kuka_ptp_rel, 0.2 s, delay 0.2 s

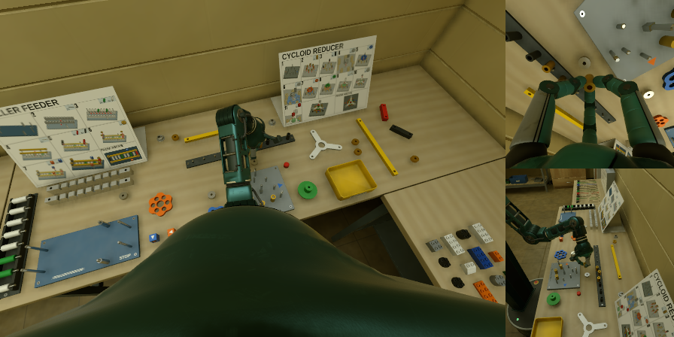R joints -3 24 92 -33 -91 -130, 541 -36 102, 0 0 -100, -57 82 0, 11, tips 0 -15 152, 13 7 152, -10 6 151. Torso joints 716. Base. Camera 95 -6 792, 48 -4 -88, -8 -100 0

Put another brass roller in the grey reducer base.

PTP_REL {A1 4.25, A2 -6.02, A3 8.23, A4 2.07, A5 -0.02, A6 -5.08}
GRIP(0.0)
SET_thumb({thumb_x 0.0, thumb_y 2.9, thumb_z -2.0})
SET_index({index_x -3.8, index_y -1.9, index_z -2.9})
SET_middle({middle_x 4.0, middle_y -3.0, middle_z -3.0})
